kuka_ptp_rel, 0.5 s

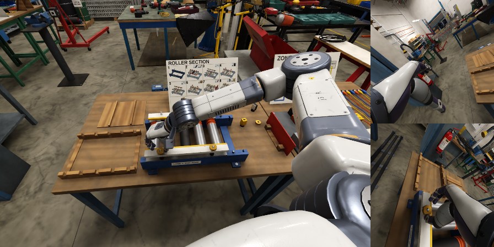R joints 93 49 -114 117 57 -37 39, 493 -109 149, 0 0 -100, 69 72 0, 38, tips 16 21 124, 24 73 125, 7 74 125, -10 40 66, -21 39 59. L joints 110 99 -73 131 79 -68 35, 443 396 485, 42 0 -91, -91 0 -42, 96, tips 15 12 123, 21 -106 124, 4 -106 125, -13 -107 122, -28 -104 102. Torso joints 808. Base. Camera 123 -36 670, 61 -31 -72, -45 -89 0

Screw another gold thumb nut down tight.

R: PTP_REL {A1 6.14, A2 -1.92, A3 -7.11, A4 -5.21, A5 28.62, A6 8.88, A7 -37.53}
R: GRIP(38.4)
L: PTP_REL {A1 2.99, A2 -1.65, A3 -0.61, A4 -1.46, A5 1.04, A6 -2.36, A7 -0.48}
SET_torso({t1 -12.8})
